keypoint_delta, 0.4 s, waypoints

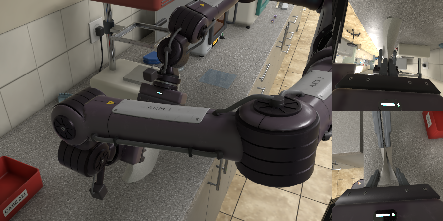R -24 514 634, -23 85 -47, -90 0 43, 47. L -54 474 572, 37 49 78, -90 0 43, 3. Camera 647, 1 57 82, 100 -2 0

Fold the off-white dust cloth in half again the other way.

R501500501487499505512499493 L500500500504500498496500502
